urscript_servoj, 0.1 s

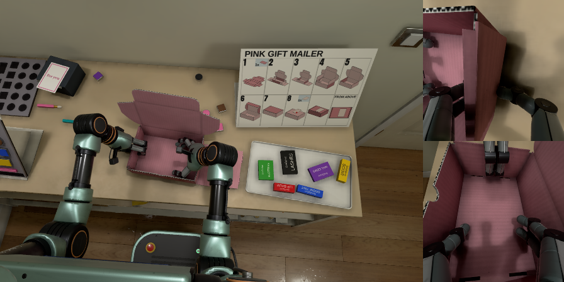R joints -1 -8 96 31 -86 3, 449 -49 35, 16 62 -77, 99 -11 11, 80, tips 0 -50 146, 12 48 147, -12 47 147. L joints 9 -8 87 14 -96 -88, 469 99 17, 0 -37 -93, 2 93 -37, 9, tips 0 13 129, 12 -13 130, -12 -14 131. Torso joints 766. Base. Camera 165 -182 1004, 34 2 -94, 7 -100 0
servoj([-0.0198, -0.1387, 1.6820, 0.5347, -1.4935, 0.0559]) # right
rq_move(92) # right
set_thumb([0.000, -0.050, 0.146]) # right
set_index([0.012, 0.048, 0.147]) # right
set_middle([-0.012, 0.047, 0.147]) # right
servoj([0.1646, -0.1432, 1.5269, 0.2393, -1.6842, -1.5413]) # left
rq_move(236) # left
set_thumb([0.000, 0.013, 0.129]) # left
set_index([0.012, -0.013, 0.130]) # left
set_middle([-0.012, -0.014, 0.131]) # left
set_torso([0.766])
set_base([0.000, 0.000, 0.0000])

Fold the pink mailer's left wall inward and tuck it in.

servoj([-0.0128, -0.1359, 1.6307, 0.5320, -1.4589, 0.0344]) # right
rq_move(89) # right
set_thumb([0.000, -0.050, 0.145]) # right
set_index([0.012, 0.049, 0.147]) # right
set_middle([-0.012, 0.049, 0.147]) # right
servoj([0.1653, -0.1421, 1.5259, 0.2415, -1.6840, -1.5405]) # left
rq_move(255) # left
set_thumb([0.000, 0.011, 0.128]) # left
set_index([0.012, -0.011, 0.129]) # left
set_middle([-0.012, -0.012, 0.130]) # left
